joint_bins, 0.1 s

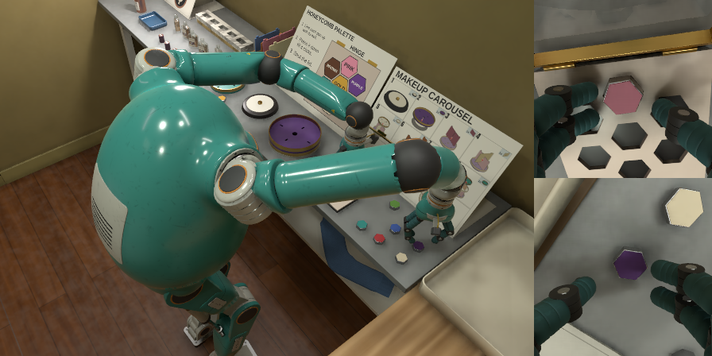R joints -46 141 29 93 126 -46 -118, 450 -418 843, -1 0 -100, -69 72 1, 42, tips 0 -30 145, 12 29 146, -12 29 146. L joints 99 10 -74 71 -102 88 -19, 450 -129 832, 2 2 -100, -17 -99 -3, 40, tips 0 31 146, 12 -27 147, -12 -26 146. Torso joints 441. Base. Camera -300 -774 1850, 39 56 -73, 81 -58 -1

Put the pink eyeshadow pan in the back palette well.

128 128 128 128 128 128 128 85 128 128 128 128 128 128 128 128 128 129 128 129 129 129 129 128 78 128 126 128 128 128 128 128 128 128 128 128 128 128
